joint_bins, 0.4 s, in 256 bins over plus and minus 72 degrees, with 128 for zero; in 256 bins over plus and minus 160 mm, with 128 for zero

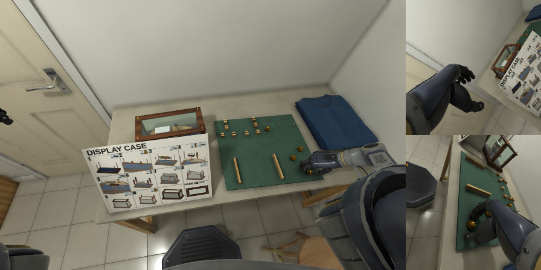R joints 80 56 -94 27 111 -77 -125, 329 -531 824, -1 0 -100, 46 89 0, 40, tips 15 20 125, 24 74 125, 6 74 125, -10 40 66, -22 39 59. L joints 95 67 -45 102 99 -94 -28, 377 411 1260, 18 -11 -98, -85 49 -21, 66, tips 15 -6 125, 21 -87 125, 4 -87 125, -12 -88 122, -27 -89 109. Torso joints 730. Base. Head -9 56. Camera 102 -11 1579, 54 -8 -83, -15 -99 0

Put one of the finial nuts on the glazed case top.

128 128 128 128 128 128 128 79 128 132 128 128 125 128 128 124 128 128 128 128 128 128 128 128 128 128 128 128 128 128 175 128 128 128 128 128 128 128 128 128 128 128 128 128 128 128 128 128 128 128 128 128
